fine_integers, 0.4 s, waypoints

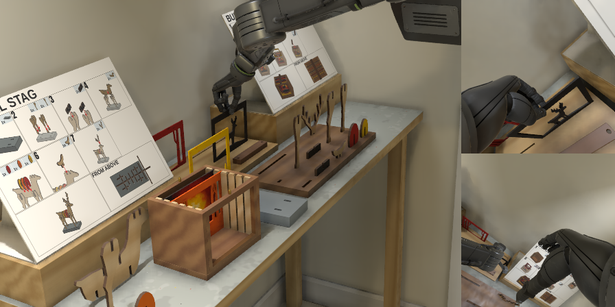R 474 -27 519, 0 0 -100, 100 0 0, 81, tips 13 -10 103, 18 89 104, 3 89 105, -11 90 102, -24 88 86. L 609 33 133, 0 0 -100, -100 -6 0, 0, tips 12 -34 103, 20 -44 105, 4 -44 104, -9 -34 53, -18 -33 48. Base. Camera -469 1533 763, 54 -75 -38, -82 -57 -5
47380,-2678,51887,-22204,-22209,35,8060,1255,-1027,10332,1775,8898,10427,331,8947,10526,-1054,8990,10218,-2367,8784,8576,60878,3339,13279,-22839,21566,50,0,1234,-3428,10342,1981,-4366,10511,420,-4401,10421,-865,-3403,5298,-1752,-3316,4768,0,0,0

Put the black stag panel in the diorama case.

47361,-2675,51897,-22204,-22209,31,8060,1253,-1026,10332,1776,8898,10428,330,8947,10526,-1056,8989,10218,-2368,8783,8577,60925,3300,13873,-22841,21568,56,0,1777,-6474,8567,1543,-2581,9621,432,-3023,9567,-861,-3406,4973,-1750,-3342,4535,0,-11,-2
